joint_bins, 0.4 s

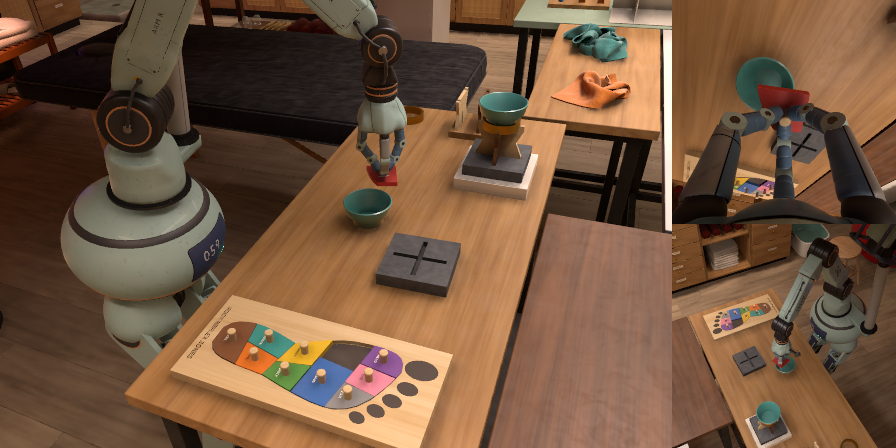R joints -18 18 112 -2 44 29, 411 139 983, -1 1 -100, 99 -16 -1, 6, tips 0 -10 145, 10 6 145, -10 5 146. Torso joints 287. Base. Camera 661 -844 1570, -28 77 -58, 95 30 -7

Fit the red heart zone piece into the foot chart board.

151 124 133 132 126 156 0 128 128 128 128 128 128 128 128 128 128 128 128 128
